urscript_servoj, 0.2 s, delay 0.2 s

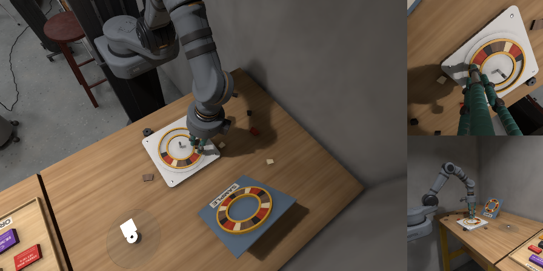R joints -26 32 28 107 -23 55 -20, 541 7 41, -5 -10 -99, 10 -99 9, 26. Torso joints 720. Base. Camera 785 -159 681, -37 28 -89, 57 82 2
servoj([-0.4598, 0.5561, 0.4866, 1.8699, -0.3934, 0.9631, -0.3501])
rq_move(203)
set_torso([0.720])
set_base([0.000, 0.000, 0.0000])

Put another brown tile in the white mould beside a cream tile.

servoj([-0.4543, 0.5643, 0.4857, 1.8792, -0.3523, 0.9394, -0.3608])
rq_move(212)
set_base([0.000, 0.000, 0.0001])
